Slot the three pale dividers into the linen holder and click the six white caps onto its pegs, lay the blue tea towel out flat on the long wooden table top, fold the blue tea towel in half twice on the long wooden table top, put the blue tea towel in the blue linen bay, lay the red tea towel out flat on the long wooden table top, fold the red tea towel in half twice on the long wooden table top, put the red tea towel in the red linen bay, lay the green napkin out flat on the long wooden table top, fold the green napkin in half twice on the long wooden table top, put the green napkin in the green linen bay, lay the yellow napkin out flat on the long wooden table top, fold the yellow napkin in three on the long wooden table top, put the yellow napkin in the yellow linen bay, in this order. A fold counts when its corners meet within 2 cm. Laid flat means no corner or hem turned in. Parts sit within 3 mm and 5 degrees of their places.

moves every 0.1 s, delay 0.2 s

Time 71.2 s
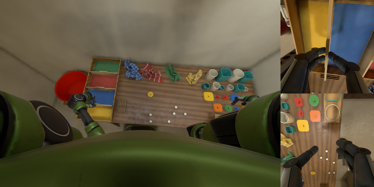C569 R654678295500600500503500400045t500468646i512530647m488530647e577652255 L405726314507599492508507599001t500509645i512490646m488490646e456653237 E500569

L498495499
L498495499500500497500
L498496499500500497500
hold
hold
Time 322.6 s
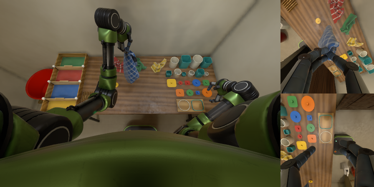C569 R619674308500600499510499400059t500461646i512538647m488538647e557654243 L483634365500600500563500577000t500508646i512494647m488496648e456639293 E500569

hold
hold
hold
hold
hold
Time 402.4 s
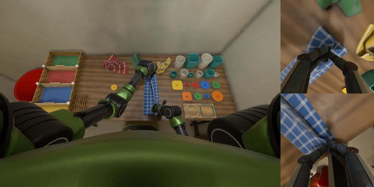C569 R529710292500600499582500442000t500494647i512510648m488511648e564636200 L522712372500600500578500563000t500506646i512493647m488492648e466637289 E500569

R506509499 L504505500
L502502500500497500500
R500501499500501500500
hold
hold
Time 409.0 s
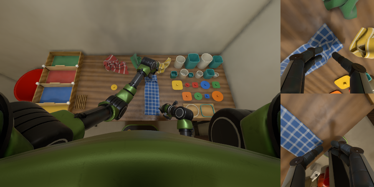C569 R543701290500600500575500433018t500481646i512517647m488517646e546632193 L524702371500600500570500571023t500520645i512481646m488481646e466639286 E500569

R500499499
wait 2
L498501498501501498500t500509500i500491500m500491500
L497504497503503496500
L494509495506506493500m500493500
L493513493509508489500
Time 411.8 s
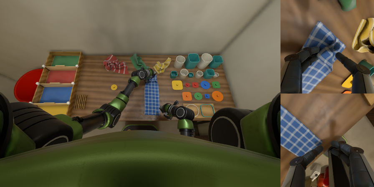C569 R544700290500600500575500433018t500481646i512517647m488517646e545632193 L523715370525595518577469555040t500529645i512472646m488472647e457644277 E500569

hold
L500499499t500496500i500504500m500504500
Lt500495500i500505500m500505500
L499499499m500505500
Lt500496500i500505500m500505500
Lt500496500i500505500m500505500
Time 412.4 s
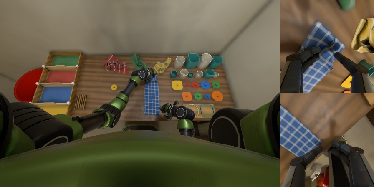C569 R544700290500600500575500433018t500481646i512517647m488517646e545632193 L523715370525595518577469555033t500526645i512475646m488476647e457644277 E500569

Lt500496500m500505500
Lt500496500i500505500m500505500
Lt500496500i500505500m500505500
Lt500496500m500505500
Lt500496500i500505500m500505500
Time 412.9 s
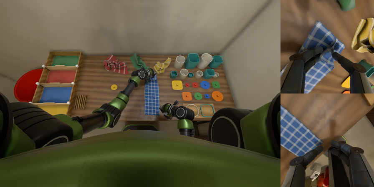C569 R546704291500600500576500435018t500481646i512517647m488517646e549635195 L525719372525595518577469557021t500520645i512482646m488483647e460647278 E500569

Lt500496500i500505500m500505500
Lt500496500m500505500
Lt500496500i500505500m500505500
Lt500496500i500505500m500505500
Lt500496500i500505500m500505500
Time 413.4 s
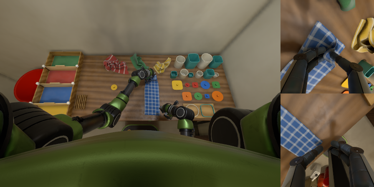C569 R546704291500600500576500435018t500481646i512517647m488517646e549635195 L525719372525595518577469557008t500514645i512488646m488490647e460647278 E500569

Lt500496500i500505500m500505500
Lt500496500i500505500m500505500
L499499498t500496500i500505500m500506500
Lt500495500i500505500
L498500498t500494500i500504500m500504499
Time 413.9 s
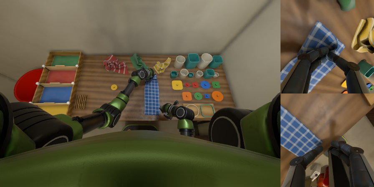C569 R546704291500600500576500435018t500481646i512517647m488517646e549635195 L525719372525595518577469557000t500509646i512495647m488496647e460647278 E500569

Lt500493499
Lt500496498i500503499m500505498
L499499499t500493496i500506497m500508496
Lt500492496i500507497m500509496
hold
hold
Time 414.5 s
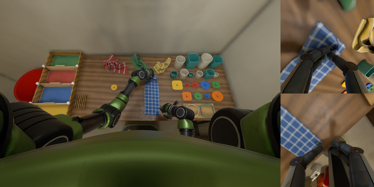C569 R546704291500600500576500435018t500481646i512517647m488517646e549635195 L524719372525595518576469557000t500507646i512499647m488496648e459648277 E500569

hold
hold
hold
hold
hold
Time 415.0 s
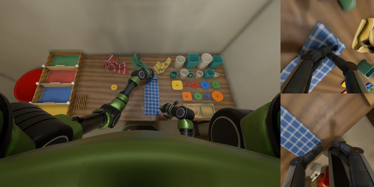C569 R546704291500600500576500435018t500481646i512517647m488517646e549635195 L524719372525595518576469557000t500507646i512499647m488497648e459648277 E500569

hold
L500498500499500500500
L502495502498500501500
L504491504497499503500
L506488507496499505500
L507485508495498507500
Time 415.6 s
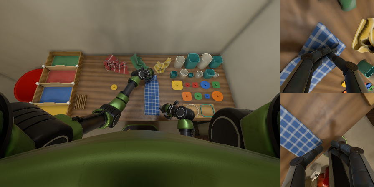C569 R546704291500600500576500435018t500481646i512517647m488517646e549635195 L524718372525595517577470557000t500507646i512499647m488497648e460647278 E500569

L508483510494498507500
L508482510494498508500
L508483510494499507500
L506486507495499506500
L504489505496499504500
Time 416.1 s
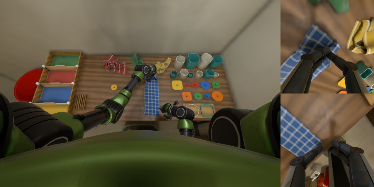C569 R544700290500600500575500433018t500481646i512517647m488517646e545632193 L526710374517598511578480559000t500507646i512499647m488497648e461641283 E500569

L502493502498499503500
hold
L500498500
hold
hold
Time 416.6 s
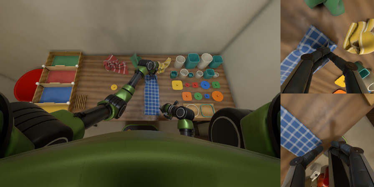C569 R543700289500600500575500433018t500481646i512517647m488517646e545632193 L527706375511599507579487561000t500507646i512499647m488497648e464638287 E500569

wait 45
L500500500
L502502501
L504504502499500500500
L507507503499499501500
L508509504
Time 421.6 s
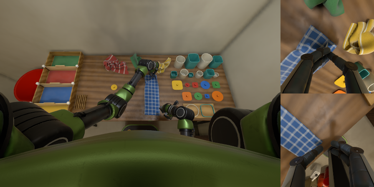C569 R544700289500600500575500433018t500481646i512517647m488517646e545632193 L528706376511599507579488561000t500506646i512499647m488497648e465638288 E500569

L510511505499499501500
L510511505499499501500
L509512504
L508512503500499501500
L506513502500498501500
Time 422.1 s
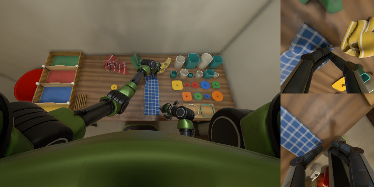C569 R543700289500600500575500433018t500481646i512517647m488517646e545632193 L531710378509599505578490562000t500506646i512499647m488497648e468635292 E500569

L505512502
L504511502
L504508502
L502507501
hold
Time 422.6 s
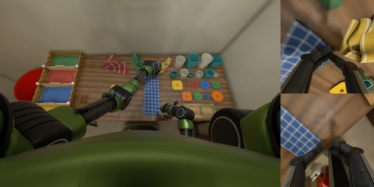C569 R543700289500600500575500433018t500481646i512517647m488517646e545632193 L534715379508600505577491563000t500506646i512499647m488497648e472630297 E500569

L500502499500500501500
hold
hold
hold
hold
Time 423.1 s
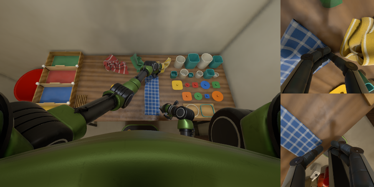C569 R543700289500600500575500433018t500481646i512517647m488517646e545632193 L534717379507600505577492563000t500506646i512499647m488497648e474629299 E500569

hold
L498499500
L496500500
L493500500
L491501499
L490500499
L490500499
L491499500
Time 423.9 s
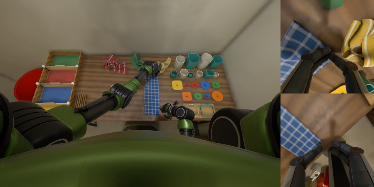C569 R543700289500600500575500433018t500481646i512517647m488517646e545632193 L533717380507600505577492563000t500506646i512499647m488497648e473629298 E500569

L492499500
hold
L496499499
hold
hold
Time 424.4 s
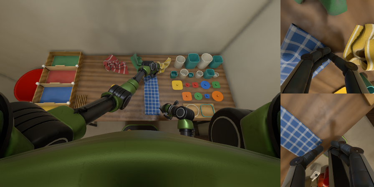C569 R544700289500600500575500433018t500481646i512517647m488517646e545632193 L530717380507600505577492563000t500506646i512499647m488497648e471631297 E500569

hold
L499499499
L498497499500501500500
L498495498500502501500
L497493498499503502500
L497492498499504503500
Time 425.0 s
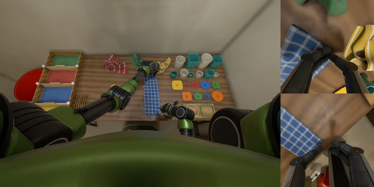C569 R543700289500600500575500433018t500481646i512517647m488517646e545632193 L529717380507600505577492563000t500506646i512499647m488497648e471631297 E500569

L496491499498505503500
L494491498498506503500
L493492497498506503500
L493494495498506503500
L493495495498506503500
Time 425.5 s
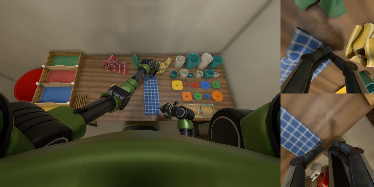C569 R543700289500600500575500433018t500481646i512517647m488517646e545632193 L528714379503600503581496558000t500506646i512499647m488497648e470631297 E500569

L494496495498505502500
L495497497
hold
hold
hold
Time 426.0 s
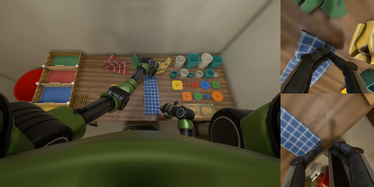C569 R544700289500600500575500433018t500481646i512517647m488517646e545632193 L525713378501600500585499553000t500506646i512499647m488497648e469632297 E500569

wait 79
Lt500494497i500503498m500506497
Lt500499498i500497499m500499498
Lt500506499i500490500m500492499
Lt500508500i500488500m500490499
Lt500508501m500490500
Lm500495500
Lt500501500i500498500
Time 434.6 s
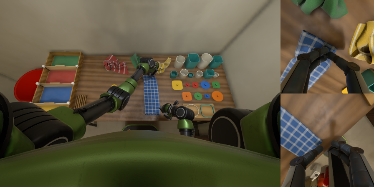C569 R543700289500600500575500433018t500481646i512517647m488517646e545632193 L525713378501600500585500553001t500510645i512492646m488492646e469632297 E500569

hold
L499499499500501501500
L500500499500502501500
L500502500500505501500
L500504501500507502500
L500505502500509502500
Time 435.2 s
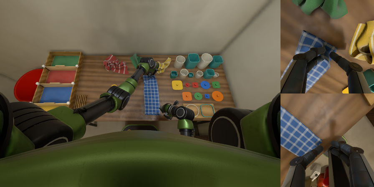C569 R543700289500600500575500433018t500481646i512517647m488517646e545632193 L525713378500600500585500552010t500514646i512487646m488487646e469632297 E500569

L500507503500511503500
L500507503500512503500
L500507503500512504500
L500507503500512504500
L500507502501512504500
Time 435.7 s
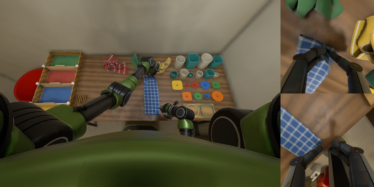C569 R544700289500600500575500433018t500481646i512517647m488517646e545632193 L525715379497600500591503541010t500514646i512487646m488487646e472628301 E500569

L500506501501510503500
L500504501501508502500
L500502500500505501500
hold
hold
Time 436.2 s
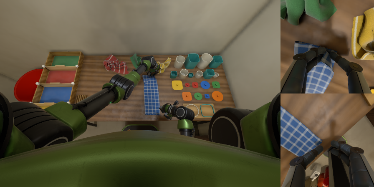C569 R543700289500600500575500433018t500481646i512517647m488517646e545632193 L525718380492600502596507528010t500514645i512487646m488487646e475621307 E500569

hold
hold
hold
L499501499
Lt500502500
Lt500502501m500501500
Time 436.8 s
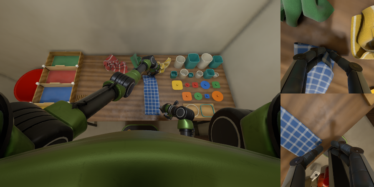C569 R543700289500600500575500433018t500481646i512517647m488517646e545632193 L526718380492600501596508525009t500513645i512487646m488487646e476619309 E500569

hold
hold
Lt500513501i500491500m500490501
Lt500516501i500489500m500487500
Lt500517501m500486500
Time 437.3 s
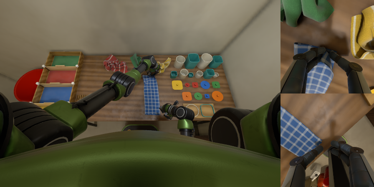C569 R546704291500600500576500435018t500481646i512517647m488517646e549635195 L527722382492600501596508527009t500513645i512487646m488487646e479622311 E500569

Lt500514501m500489500
Lt500511501m500498500
Lt500506501i500501500
Lt500496499i500504499m500505499
Lt500490498i500507498m500508498
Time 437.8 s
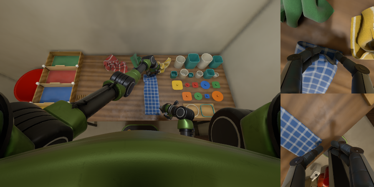C569 R546704291500600500576500435018t500481646i512517647m488517646e549635195 L527721382492600502596507527036t500527645i512477646m488473647e479622311 E500569

Lt500485496i500509497m500510497
Lt500489497i500507498m500507498
Lt500495500i500503500m500504500
Lt500501501m500500501
Lt500503502i500499501
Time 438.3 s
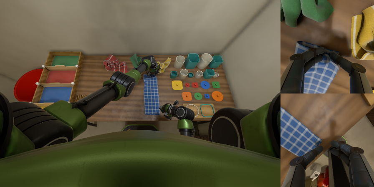C569 R543700289500600500575500433018t500481646i512517647m488517646e545632193 L526719380492600501596508526013t500514642i512486644m488483644e476619309 E500569

Li500499501m500499501
Lt500503501i500498501m500498501
Lt500503501i500498501
Lt500503502
Lm500498501
Li500499501
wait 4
L499501498500501500500
L499501498500503500500
L498500499500505500500
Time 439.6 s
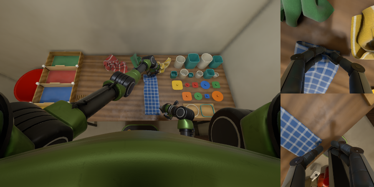C569 R543700289500600500575500433018t500481646i512517647m488517646e545632193 L526718381492600501596508526018t500517644i512483646m488481646e476619310 E500569

L498500499500507500500
L497500499499509500500
L497500499499510499500
L496499499499510499500
L495499498499509500500
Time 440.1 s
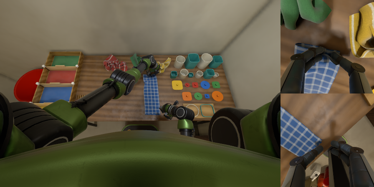C569 R544700289500600500575500433018t500481646i512517647m488517646e545632193 L526718381492600502598507518019t500518645i512483647m488481646e477617311 E500569

hold
hold
hold
L498499498500501500500
hold
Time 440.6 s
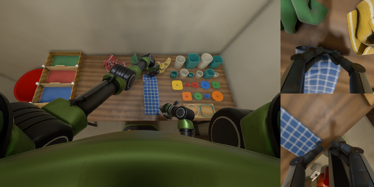C569 R543700289500600500575500433018t500481646i512517647m488517646e545632193 L525718381493600502599507509020t500519645i512483647m488481646e478612315 E500569

hold
hold
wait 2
L500499499500499499500
L500498499501498499500
L501497499502497497500
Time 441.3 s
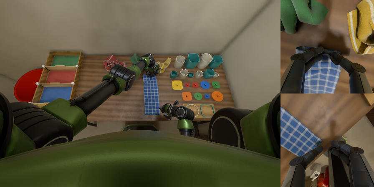C569 R543700289500600500575500433018t500481646i512517647m488517646e545632193 L524718381493600501599507508021t500519645i512483647m488481646e477612315 E500569

L502496498502497496500
L505495498502496495500
L507496499502495494500
L509497500503494494500
L510498501503493493500
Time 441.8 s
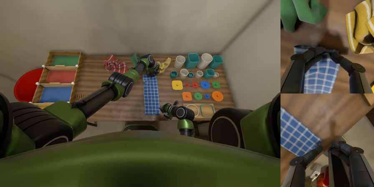C569 R543700289500600500575500433018t500481646i512517647m488517646e545632193 L526717380497600503599503512020t500519645i512483647m488481646e474620309 E500569

L510498501503493493500
L510497501503493492500
L509496500503493493500
L509492499502492494500
L508484497501489495500
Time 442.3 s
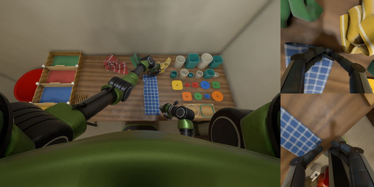C569 R543700289500600500575500433018t500481646i512517647m488517646e545632193 L530716381506600506598493521021t500519645i512483647m488481646e473624305 E500569

L507476494500487496500
L506469492500484497500t500504500i500495500m500497500
L504466490499483498500t500505500i500494500m500496500
L497465486498482499500
L488467482498482501500
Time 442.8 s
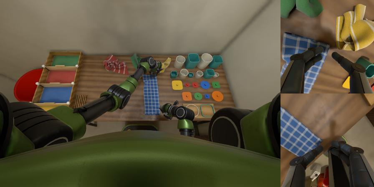C569 R543700289500600500575500433018t500481646i512517647m488517646e545632193 L533709380510599509592487536024t500521645i512481647m488479646e470631298 E500569

L476469476498482502500t500501500
L467470471497482504500
L461471468497482505500
L459472468497482505500
L463477472497484505500
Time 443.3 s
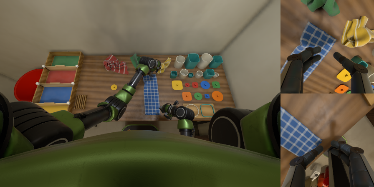C569 R543700289500600500575500433018t500481646i512517647m488517646e545632193 L526697372506599508581490557030t500524645i512477647m488477646e464639285 E500569

L470481478498487504500
L481488485
hold
hold
hold
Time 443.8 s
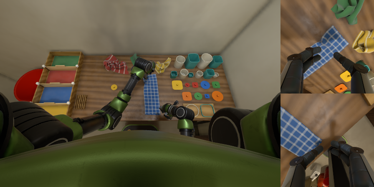C569 R546704291500600500576500435018t500481646i512517647m488517646e549635195 L516693365500600506569495572031t500524645i512477647m488477646e460648275 E500569

hold
R501498506 L500500498500503500500t500505500i500495500m500496500
R503495514501501500500 L500501497500506501500t500512500i500488500m500488500
R506491528502501500500 L501503495500512501500
R509487540503502500500 L501505493500517502500i500492500
R513484551504502500500 L502506491500521502500
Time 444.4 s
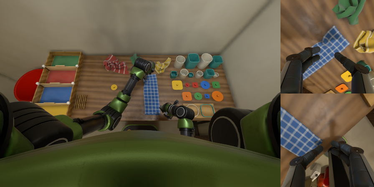C569 R546703293500600500576500434018t500481646i512517647m488517646e549636196 L515692364500600506570496571039t500529645i512473647m488473646e460648275 E500569

R516481556504503500500 L503507490501524502500
R519479557504503500500 L503507489501525502500
R523478554504504500500 L504507489501526502500
R530476547504504500500 L504506489501526502500
R537474541504504500500 L504506489501526502500
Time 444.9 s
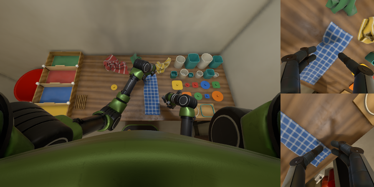C569 R549694309500600504572503431018t500481646i512517647m488517646e545641210 L515692360498600507587498549054t500536645i512465647m488465646e457645273 E500569

R543472536504504500500 L503507489500526502500
R547472533504503500500 L503507488500526502500
R548473531504503500500 L503507489500526502500
R546475528504503500500 L503507489501526502500
R538479522503503500500 L503507489501526502500
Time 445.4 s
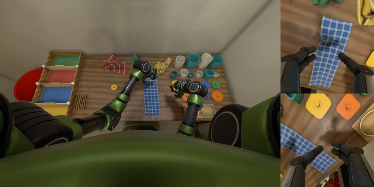C569 R563685326500600509569507428018t500481646i512517647m488517646e546647229 L516694356498600508599501516054t500536645i512465647m488465646e457645274 E500569

R528483516 L504508488501527502500
R517489509 L504507488501526503500
R508494504501501499500 L504507488501526503500
L503507488500526503500
L503507489500526502500
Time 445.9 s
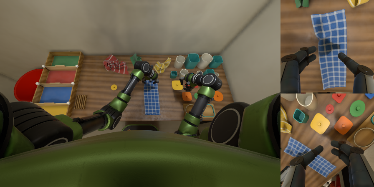C569 R577677334500599513566510426018t500481646i512517647m488517646e549649242 L518697351498599511598504480054t500536645i512465647m488465646e457644274 E500569

L503507489500526502500
L502507489501526502500
L502507489501526502500
L502507489501526503500
L503507489500526503500
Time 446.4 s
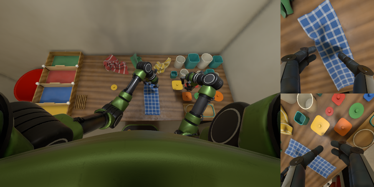C569 R578677335500599514566510426018t500481646i512517647m488517646e550649242 L519700347498599512585508448054t500536645i512465647m488465646e459644276 E500569

L503507489500526503500
L503509490498526502500
L502510491497526502500
L502511491496526502500
L502512491496526502500
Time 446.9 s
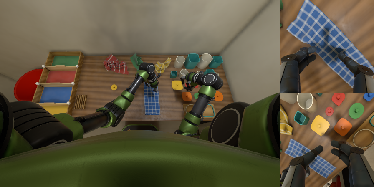C569 R578677335500599514566510426018t500481646i512517647m488517646e550649242 L520704344499599513562511422054t500536645i512465647m488465646e462643278 E500569

L502513491495526502500
L502514491495525502500
L502513492495524502500
L502512492495523502500
L501509494496519501500
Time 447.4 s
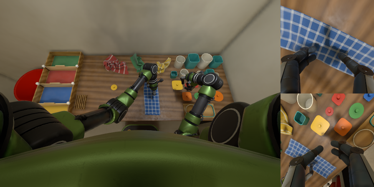C569 R578677335500599514566510426018t500481646i512517647m488517646e550649242 L521709340500600508531507405054t500536645i512465647m488465646e466640283 E500569

L500507495497514501500
L500504496498509500500
hold
L499500499
hold
